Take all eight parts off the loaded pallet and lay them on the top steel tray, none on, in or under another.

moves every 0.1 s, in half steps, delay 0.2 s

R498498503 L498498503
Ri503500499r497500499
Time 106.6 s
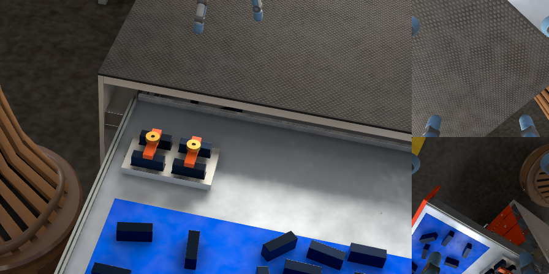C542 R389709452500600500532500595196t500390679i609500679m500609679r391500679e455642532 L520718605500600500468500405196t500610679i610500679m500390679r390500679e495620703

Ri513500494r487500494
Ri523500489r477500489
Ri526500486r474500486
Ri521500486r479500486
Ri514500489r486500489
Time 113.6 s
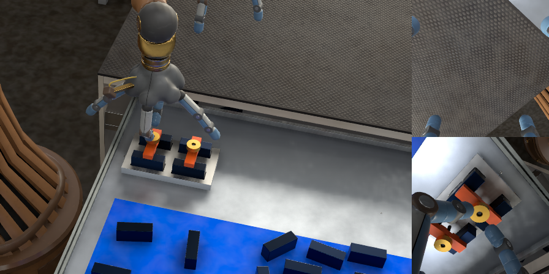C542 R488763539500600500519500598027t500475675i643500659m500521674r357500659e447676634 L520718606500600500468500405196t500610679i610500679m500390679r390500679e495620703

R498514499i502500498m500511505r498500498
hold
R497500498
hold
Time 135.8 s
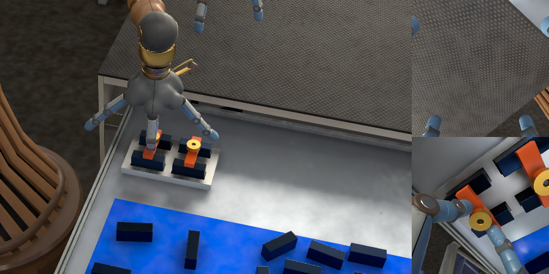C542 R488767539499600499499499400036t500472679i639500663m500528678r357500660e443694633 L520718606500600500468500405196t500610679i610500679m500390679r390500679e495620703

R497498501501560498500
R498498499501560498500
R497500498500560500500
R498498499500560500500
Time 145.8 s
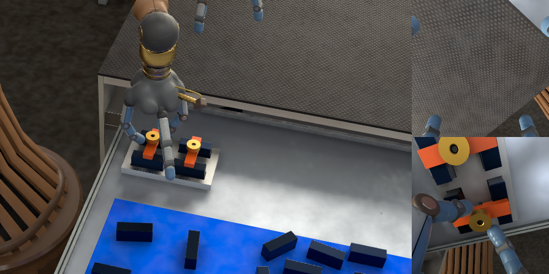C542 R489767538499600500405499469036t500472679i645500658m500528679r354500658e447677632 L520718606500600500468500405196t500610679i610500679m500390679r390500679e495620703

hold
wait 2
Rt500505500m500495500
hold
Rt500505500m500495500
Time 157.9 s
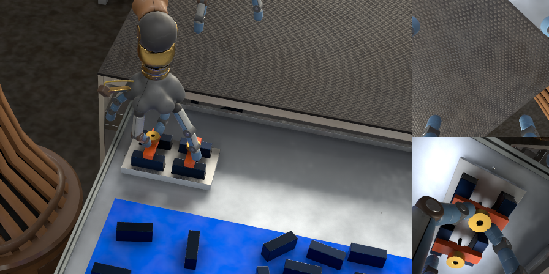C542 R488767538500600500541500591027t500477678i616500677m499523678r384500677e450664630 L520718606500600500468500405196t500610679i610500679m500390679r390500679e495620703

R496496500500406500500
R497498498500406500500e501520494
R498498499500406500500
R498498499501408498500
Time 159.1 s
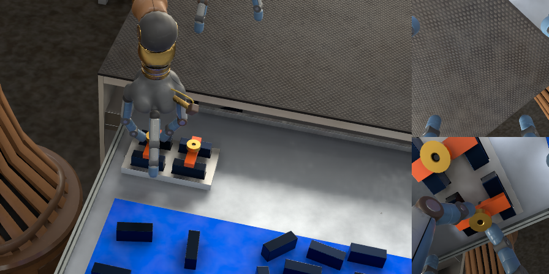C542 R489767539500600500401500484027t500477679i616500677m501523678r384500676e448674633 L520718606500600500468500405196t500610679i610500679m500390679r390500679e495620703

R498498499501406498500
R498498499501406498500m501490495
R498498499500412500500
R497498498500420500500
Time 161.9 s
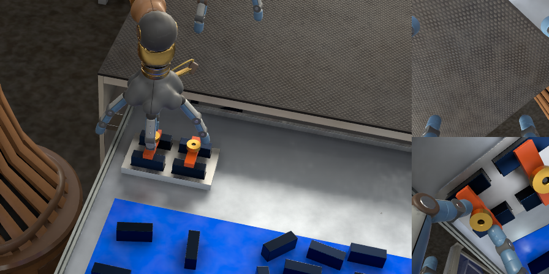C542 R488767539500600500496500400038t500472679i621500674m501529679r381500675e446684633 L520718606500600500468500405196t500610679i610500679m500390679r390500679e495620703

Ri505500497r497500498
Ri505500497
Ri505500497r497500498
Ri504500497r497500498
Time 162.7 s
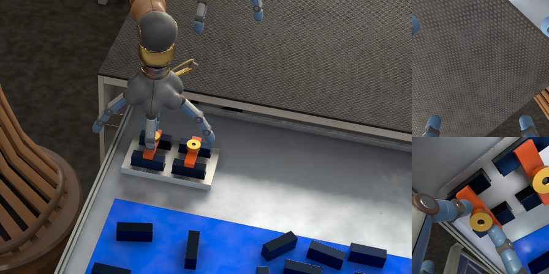C542 R488767539500600500496500400038t500472679i632500667m501529679r373500671e446684633 L520718606500600500468500405196t500610679i610500679m500390679r390500679e495620703

R497498498500532500500r488500491
R497500498500552500500i504500496r493500494
R498500499501568498500
R498498499501582498500
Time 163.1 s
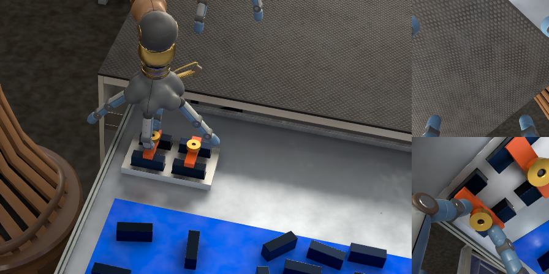C542 R488767539499600500478500402038t500471679i643500660m501529679r358500660e446683633 L520718606500600500468500405196t500610679i610500679m500390679r390500679e495620703

R497496498500590500500
R497498501500592500500
R497498501500592500500e504488498
R496498500500594500500
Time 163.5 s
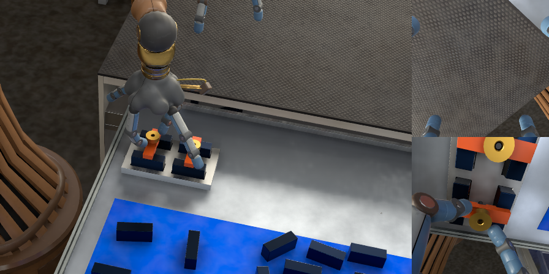C542 R489767539500600500424500435039t500471679i646500657m501529679r354500657e447678633 L520718606500600500468500405196t500610679i610500679m500390679r390500679e495620703

R497498498500594500500
R498498499500592500500
R498500499500592500500
R498498499500592500500
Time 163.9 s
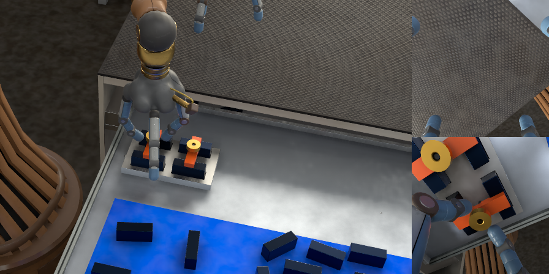C542 R488767539500600500400500492039t500471679i646500657m501529679r354500657e448674632 L520718606500600500468500405196t500610679i610500679m500390679r390500679e495620703

R497498498500592500500
R496500500500594500500e504494493
R496500500500594500500
R498498499500592500500
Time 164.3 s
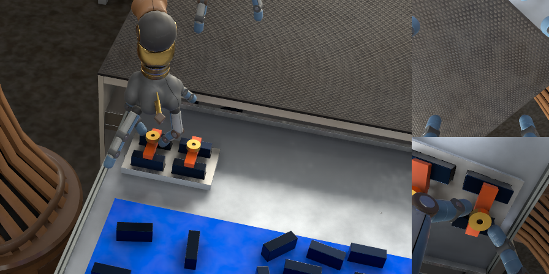C542 R488767539500600500425500566039t500471679i646500657m501529679r354500657e449670632 L520718606500600500468500405196t500610679i610500679m500390679r390500679e495620703

R498498499500592500500
R497500501500592500500
R497500501500594500500
R498498499500594500500e504496493
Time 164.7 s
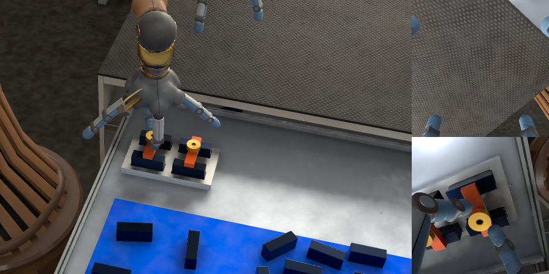C542 R488767539501600500478500598039t500471679i646500657m501529679r354500657e449667631 L520718606500600500468500405196t500610679i610500679m500390679r390500679e495620703

R497498498500592500500
R497500498502592501500
R497500498502592501500
R498498499500592500500
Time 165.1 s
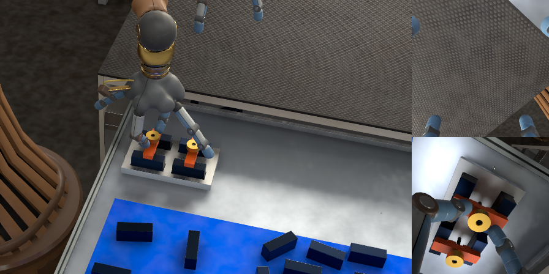C542 R488767539500600500555500583039t500471679i646500657m501529679r354500657e449664631 L520718606500600500468500405196t500610679i610500679m500390679r390500679e495620703

R498498499500594500500
R498498499500594500500
R497498498500592500500e505500491
R497498498500592500500
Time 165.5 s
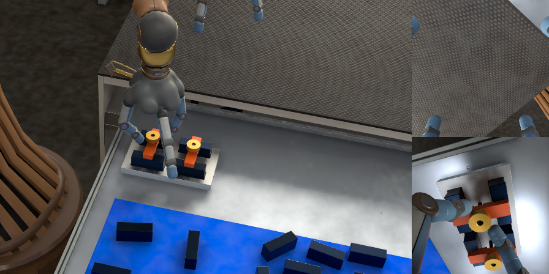C542 R488767539500600500594500535039t500471679i646500657m501529679r354500657e450662630 L520718606500600500468500405196t500610679i610500679m500390679r390500679e495620703

R498500499500592500500
R498500499501588498500
R497498498501582498500
R497498498500566500500
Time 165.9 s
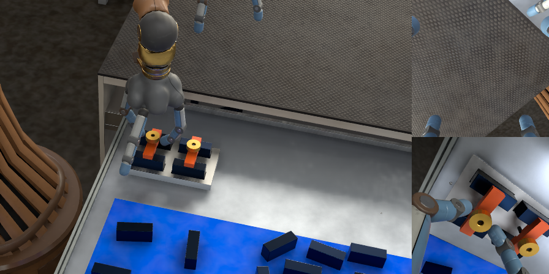C542 R488767539500600500590500457039t500471679i646500657m501529679r354500657e451660629 L520718606500600500468500405196t500610679i610500679m500390679r390500679e495620703

R497500498500546500500
R498500499500526500500
R498498499500510500500
hold
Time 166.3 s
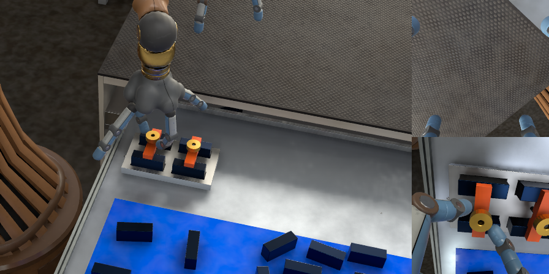C542 R488767539500600500563500422039t500471679i646500657m501529679r354500657e451659628 L520718606500600500468500405196t500610679i610500679m500390679r390500679e495620703

hold
Rm499499500
Rt500504500m499495500
hold
Rt500504500m500496500
Rt500503498i499500501m500494497r501500501
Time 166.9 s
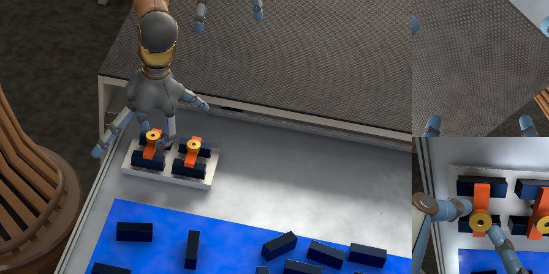C542 R488767539500600500561500421037t500472679i646500657m500528679r354500657e451658628 L520718606500600500468500405196t500610679i610500679m500390679r390500679e495620703

Rt500509495i496500504m500484492r505500505
Rt500501501i500500501m500499500r500501500
R497498498500492500500t500502499i499500501m500494497r501500501
R496498500500476500500t500508496i496500504m500485492r503500502
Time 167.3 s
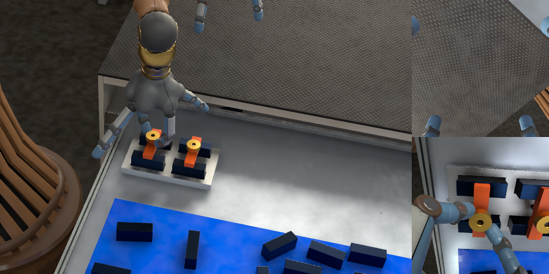C542 R488767539500600500561500421027t500476677i645500658m500523678r355500658e451658628 L520718606500600500468500405196t500610679i610500679m500390679r390500679e495620703

R497500501500456500500t500513493i492500506m500478488r506500504e502514497
R497500501500438500500t500510494i492500506m501482490r507500506
R496498500501422498500t500510495i492500506r505500504
R496498500501412498500i492500505m502483491r503500502
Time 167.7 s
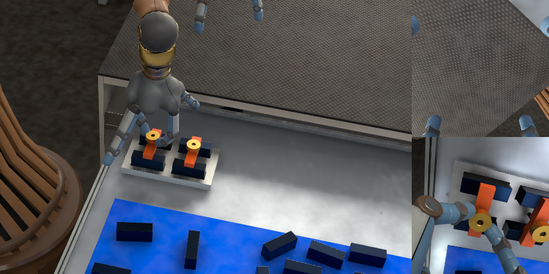C542 R488767539500600500578500438026t500477677i638500664m499522678r365500667e451659629 L520718606500600500468500405196t500610679i610500679m500390679r390500679e495620703

R496498500500408500500i492500505r503500502
R496498500500408500500i492500505r503500502e500518500
R497498498500406500500i492500505r503500502
R497498498500406500500i492500504
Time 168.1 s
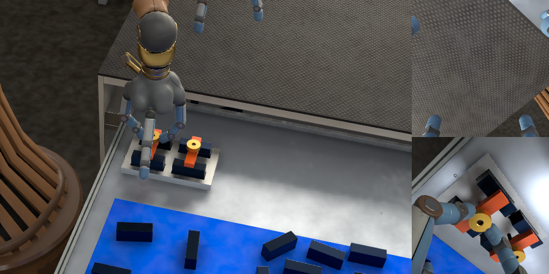C542 R488767539500600500600500500026t500477677i629500671m499522678r369500670e451660629 L520718606500600500468500405196t500610679i610500679m500390679r390500679e495620703

R496498500500408500500
R496498500500408500500t500509496i496500502m501484492
R496498500500406500500i495500502
R497496498500406500500m502485492
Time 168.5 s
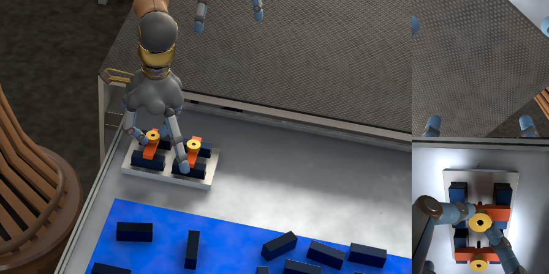C542 R488767539500600500575500566026t500477677i620500675m499522678r372500671e450663630 L520718606500600500468500405196t500610679i610500679m500390679r390500679e495620703

R497496498498406499500t500508496m503486493e499518502
R497498498498406499500t500507496m503487493 Le503506495
R496496500500408500500t500506497m502488494e500522496
R497498498500408500500t500505497m502489495
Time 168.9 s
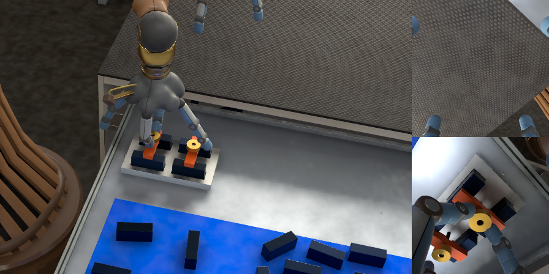C542 R488767538500600500513500599026t500477678i615500677m499522678r372500671e450665631 L520718606500600500468500405196t500610679i610500679m500390679r390500679e495621703

R497498498500406500500t500506497
R497498498500406500500m502490495
R498498499501406498500
R498498499501408498500
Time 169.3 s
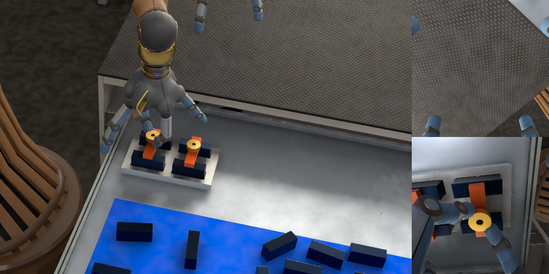C542 R488767539500600500445500583026t500476678i615500677m499522678r372500672e449668632 L520718606500600500468500405196t500610679i610500679m500390679r390500679e495620703

R497498498500408500500
R497498498500406500500
R497498498500406500500
R497498498500406500500e498526499
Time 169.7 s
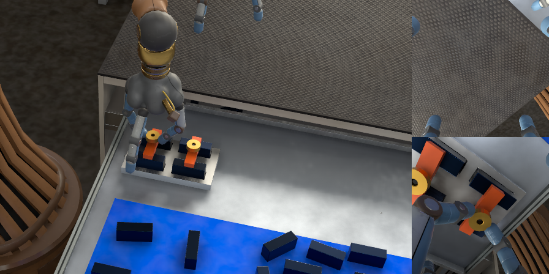C542 R488767539500600500404500527026t500476678i615500677m500522678r372500672e448671632 L520718606500600500468500405196t500610679i610500679m500390679r390500679e495620703

R498498499501406498500
R498498499501408498500
R498498499500408500500
R498498499500406500500
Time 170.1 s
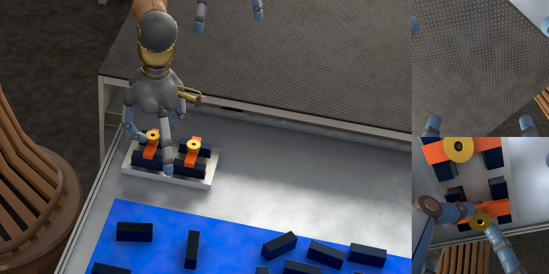C542 R488767539500600500410500456027t500476678i615500677m500522678r372500672e448675632 L520718606500600500468500405196t500610679i610500679m500390679r390500679e495620703

R498498499500408500500
R496498500500416500500
R496498500501428498500e498522496
R498498499501446498500
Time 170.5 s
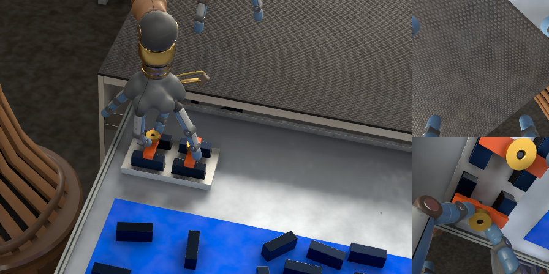C542 R488767539500600500460500409027t500476678i615500677m500522678r372500672e447679633 L520718606500600500468500405196t500610679i610500679m500390679r390500679e495620703

R497498501500464500500t500508496m500489495
R497498501500482500500t500506497m501492496r501500501
hold
Rm501490495r500500499
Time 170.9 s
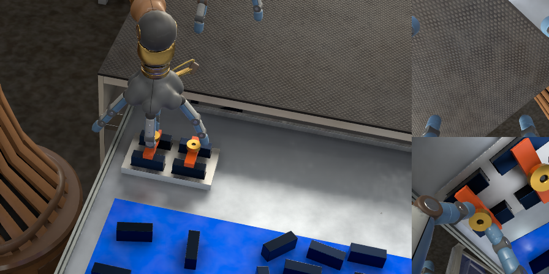C542 R488766539500600500495500400026t500477678i617501676m500523679r372500672e446683633 L520718606500600500468500405196t500610679i610500679m500390679r390500679e495620703

Rt500506497r499500499
Rt500504498m501493497r498500499
Rt500501499i499500500m500498499r497500498
Rt500499500i500501500m500501500
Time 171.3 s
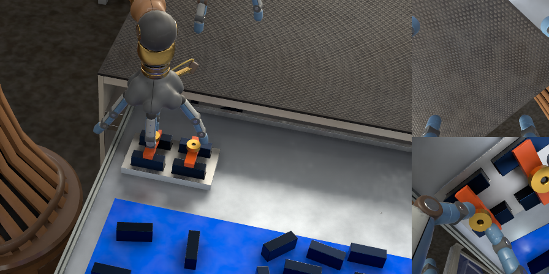C542 R488767539500600500495500400027t500477678i616500677m500523679r375500674e446683633 L520718606500600500468500405196t500610679i610500679m500390679r390500679e495620703

Rt500498500i501500500m500502500
Rt500498500i501500500m500502500
Rt500497500i499500500m500502500
Rt500498500i499500500m500502500r501500501
R497498498i505500498m500503500r497500498
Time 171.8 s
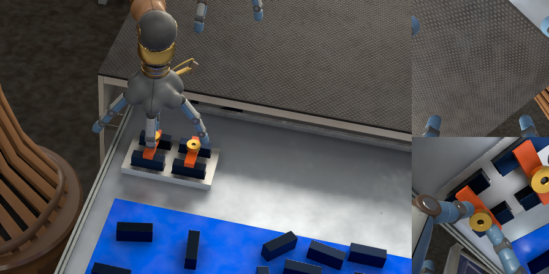C542 R488766539500600500495500400031t500475678i617501676m499525679r373500672e446683633 L520718606500600500468500405196t500610679i610500679m500390679r390500679e495620703

Ri507500497r496500497
Ri512500494r493500495
Rt500499501i517500490r494500496
Ri516499489r486500489
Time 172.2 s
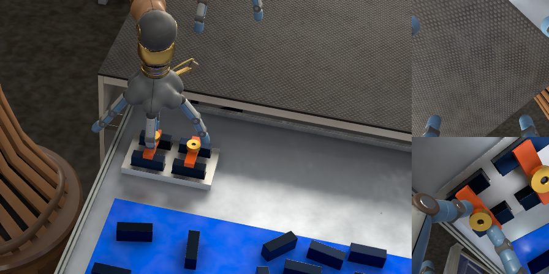C542 R488766539500600500495500400036t500473678i620501675m499528679r372500672e446683633 L520718606500600500468500405196t500610679i610500679m500390679r390500679e495620703

Rt500499501i514499490m501501500r491500493
Rt500499500i510500492
Ri507500494r494500495
R497500498500504500500r495500496
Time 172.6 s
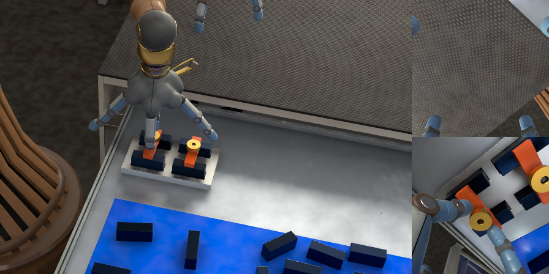C542 R488766539500600500495500400038t500472679i638500664m500529679r365500666e446683633 L520718606500600500468500405196t500610679i610500679m500390679r390500679e495620703

R496498500500518500500i502500498r495500496
R497498501500534500500i505500496r495500496
R498498499500554500500r495500496
R498500499500572500500i503500497r495500496
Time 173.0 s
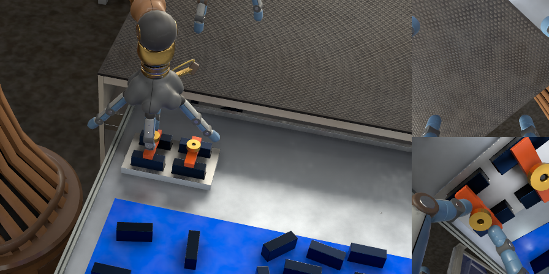C542 R488766539500600500489500401039t500471679i642500661m500529679r362500664e446682633 L520718606500600500468500405196t500610679i610500679m500390679r390500679e495620703

R497500498500584500500r495500496
R497498498500590500500
R497498498500592500500
R498498499500594500500r498500498
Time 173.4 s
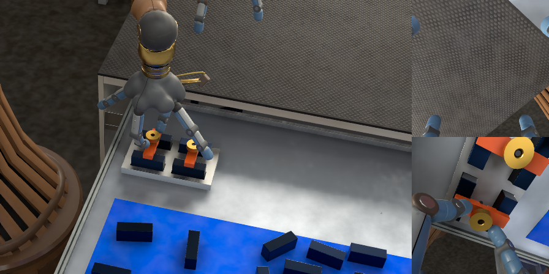C542 R488766539500600500449500414039t500471679i646500657m500529679r357500660e447679633 L520718606500600500468500405196t500610679i610500679m500390679r390500679e495620703

R498498499500594500500
R497500501500592500500
R497500501500592500500e504496493
R498498499498594499500
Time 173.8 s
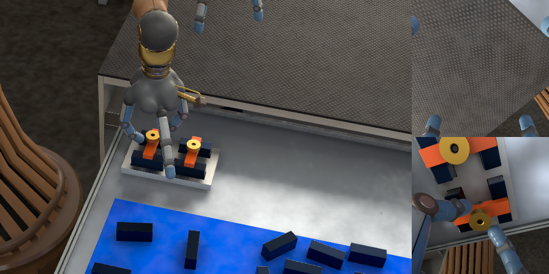C542 R489766539500600500405500469039t500471679i646500657m500529679r356500659e448673632 L520718606500600500468500405196t500610679i610500679m500390679r390500679e495620703

R498498499498594499500
R497498501500592500500
R496500500500592500500
R497500498500592500500
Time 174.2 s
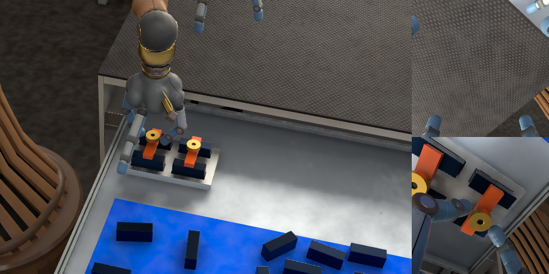C542 R489766539500600500412500547039t500471679i646500657m500529679r356500659e448671632 L520718606500600500468500405196t500610679i610500679m500390679r390500679e495620703

R497498498500592500500
R498498499500594500500
R498498499500594500500
R498498499500592500500
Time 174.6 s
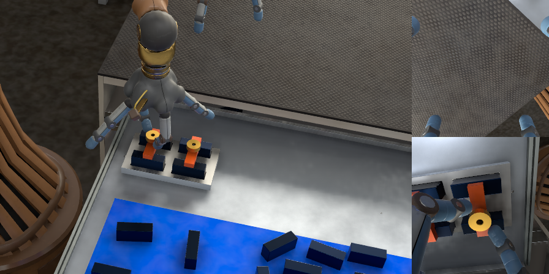C542 R488767539500600500464500593039t500471679i646500657m500529679r356500659e449667631 L520718606500600500468500405196t500610679i610500679m500390679r390500679e495620703

R497500498500592500500
R497500498500592500500e503500495
R498498499500594500500
R498498499500594500500
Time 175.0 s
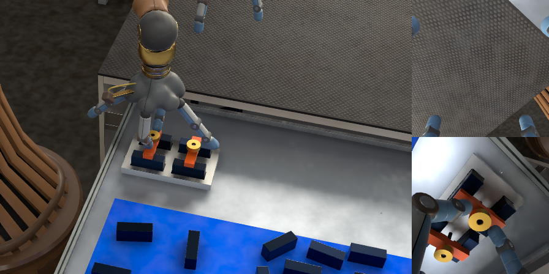C542 R488767538500600500535500594039t500471679i646500657m500529679r356500659e450664630 L520718606500600500468500405196t500610679i610500679m500390679r390500679e495620703

R497500498501592498500
R496500500501592498500
R497498501500592500500
R498498499500592500500
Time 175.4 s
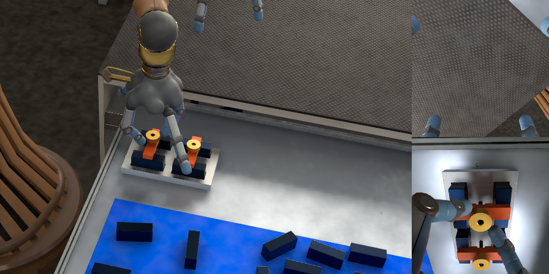C542 R488767538500600500588500548039t500471679i646500657m500529679r356500659e450662630 L520718606500600500468500405196t500610679i610500679m500390679r390500679e495620703

R497500498500594500500e503504495
R497500498500594500500
R498500499500586500500
R498498499501578498500
